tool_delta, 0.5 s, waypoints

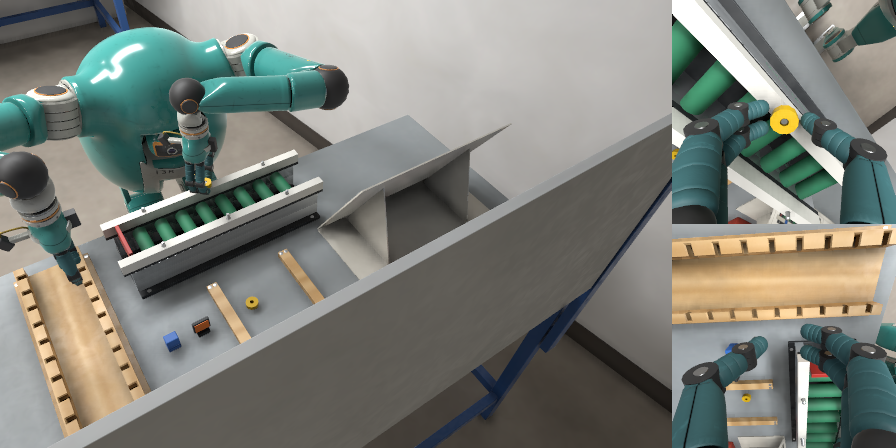R -445 801 575, 0 100 -1, -56 1 83, 31, tips 0 -25 145, 12 24 146, -12 24 146. L -261 858 877, 0 100 1, 15 -1 99, 31, tips 0 25 145, 12 -22 146, -12 -23 146. Base. Camera 984, 4 75 66, 100 -5 0

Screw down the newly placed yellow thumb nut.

R500500500500500500501t500500500i500500500m500500500 L500500500500500364501t500500501i500499500m500499500 B500500500
